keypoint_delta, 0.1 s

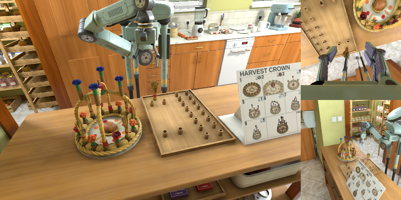R -27 261 714, -2 100 -7, -100 -1 9, 78. Base. Camera 522, -2 54 84, 100 4 0

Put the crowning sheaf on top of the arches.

R517525539503500489496501506 B500500500
